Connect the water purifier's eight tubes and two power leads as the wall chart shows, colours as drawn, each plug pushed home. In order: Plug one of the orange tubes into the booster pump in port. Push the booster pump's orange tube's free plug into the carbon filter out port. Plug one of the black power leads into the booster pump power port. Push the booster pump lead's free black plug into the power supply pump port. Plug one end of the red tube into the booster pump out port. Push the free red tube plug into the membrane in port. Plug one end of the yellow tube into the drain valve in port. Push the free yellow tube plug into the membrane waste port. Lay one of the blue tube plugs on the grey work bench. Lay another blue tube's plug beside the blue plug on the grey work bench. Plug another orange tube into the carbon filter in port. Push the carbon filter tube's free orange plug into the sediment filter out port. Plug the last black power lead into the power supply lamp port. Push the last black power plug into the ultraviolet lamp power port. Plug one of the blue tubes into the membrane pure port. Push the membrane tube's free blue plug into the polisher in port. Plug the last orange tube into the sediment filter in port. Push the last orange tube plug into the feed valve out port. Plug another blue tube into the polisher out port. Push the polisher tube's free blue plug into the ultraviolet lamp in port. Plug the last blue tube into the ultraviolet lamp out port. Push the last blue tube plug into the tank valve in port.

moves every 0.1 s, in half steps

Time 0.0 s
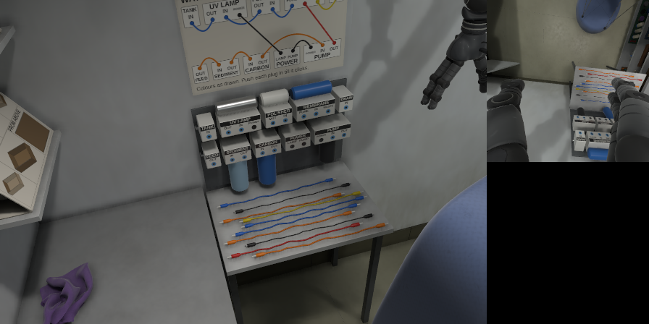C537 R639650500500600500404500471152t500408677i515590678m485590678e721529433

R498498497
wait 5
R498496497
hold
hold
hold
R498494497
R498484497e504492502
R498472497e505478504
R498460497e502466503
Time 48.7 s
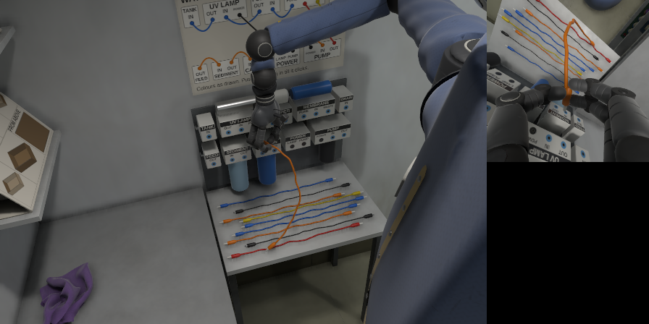C537 R506705532499600504428502431003t500486657i515510661m485513660e610589541

R592552549504532502500t500512494i500488493m500488494e586514487
R594550550504530502500t500511494
R600550551503528501500t500512494
R600546551501524502500t500513492i500486491m500487493
R603544551502520503500
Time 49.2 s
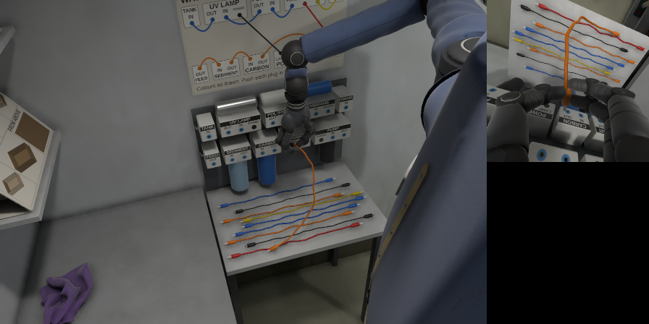C537 R533720546499600506412502453003t500486657i515509661m485513660e633593536

R604542550504518502500
R603542549504516502500i500487492
R602542550502516503500
R601540548501516502500
R597536546503514501500e555504471
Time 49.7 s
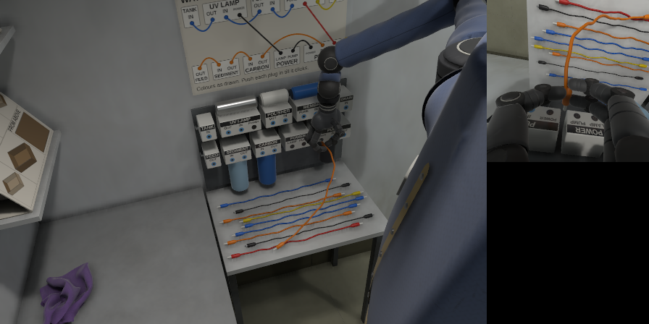C537 R561732561498600508405501468002t500486657i515509661m485513660e653593528

R590534546503512501500
R562530546501508502500
R541526547501506502500
R513514544t500512494i500488493m500488494
R500506533
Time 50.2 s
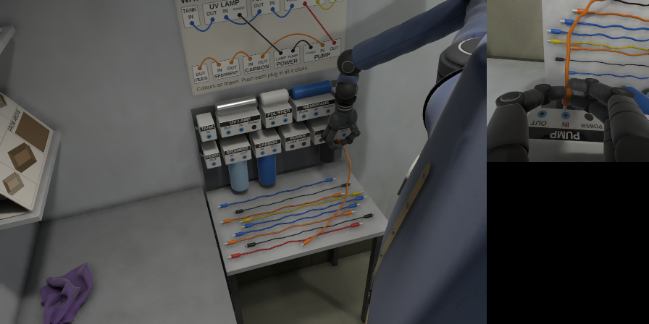C537 R576741574498600509403500475002t500486657i515509661m485513660e659594526

R497500518502500499500t500512493
R499496503t500510495i500490494m500490495
hold
hold
hold
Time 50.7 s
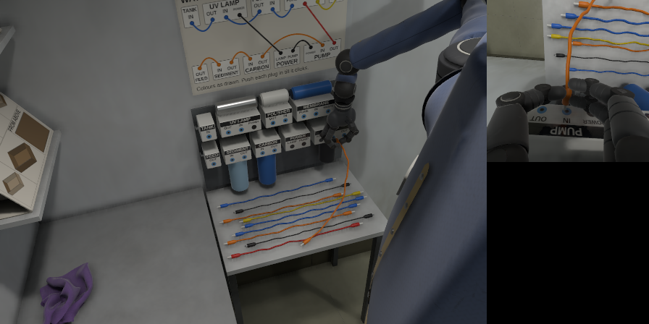C537 R576741577498600509403500475002t500486658i515509662m485513660e657594526

hold
hold
hold
hold
hold
hold
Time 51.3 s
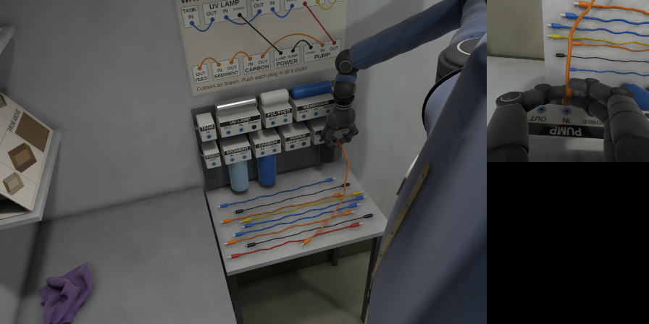C537 R575741577498600509403500475002t500486658i515509662m485513660e657594526

hold
hold
hold
hold
hold
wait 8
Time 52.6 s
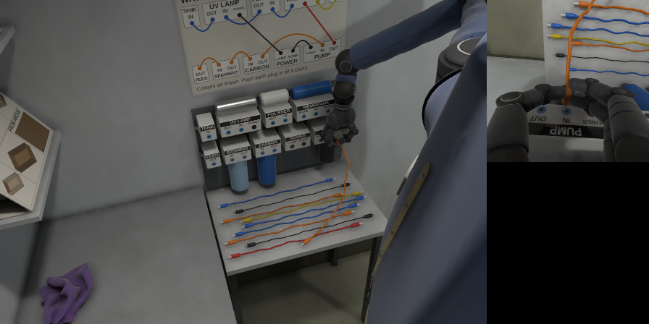C537 R575741577498600509403500475002t500486658i515509661m485513660e657594526

hold
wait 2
R498496501497498499500
R497496502494494499500
R495496503492494498500
R495498503493494497500
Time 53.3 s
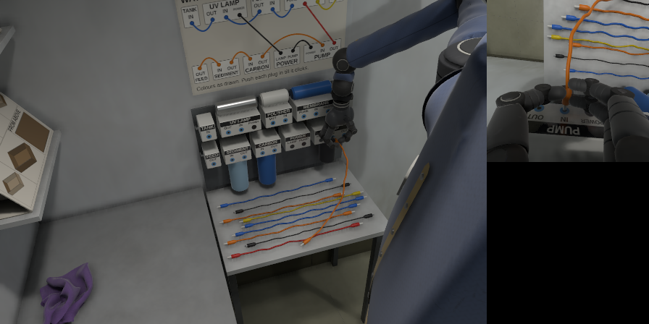C537 R574741578499600505404500471002t500486658i515509661m485513660e654594528

R498498504
R501498502
R501500502
R498500501
R497498502
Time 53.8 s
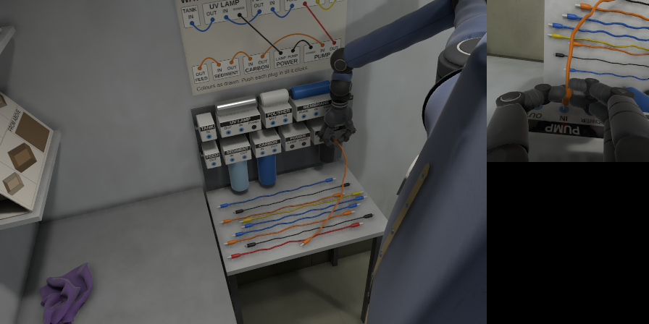C537 R574742579499600504404501470002t500486658i515509662m485513660e652594529

R497496502
R499496503t500511494i500489493m500489495
R499496503t500513492i500487492m500489494
R499496506504500502500t500514491i500486491m500487493
R498496508507500503500t500515491
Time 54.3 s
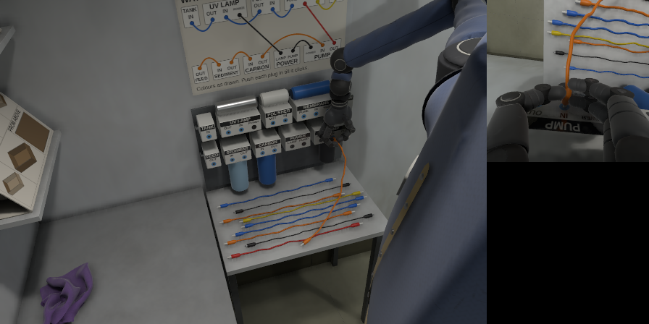C537 R573742581499600506404500471002t500486658i515508661m485512660e652594529

R498498508508500502500
R497498511
R496496512503500501500
R495496515
R493496516
